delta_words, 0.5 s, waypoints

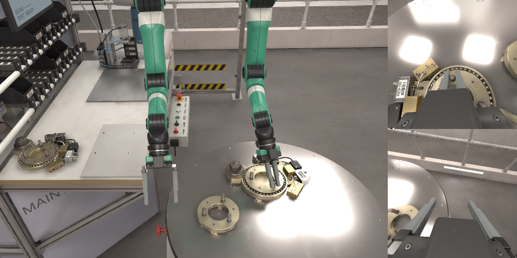R -118 748 642, 5 71 -71, -100 0 -7, 80. L 284 860 809, 19 81 -56, -95 0 -32, 13. Base. Camera 907, -1 59 80, 100 2 0

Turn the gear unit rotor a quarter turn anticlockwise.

R away 1 tipaway 1 L right 9 away 7 ccw 7 close 3 B500500500
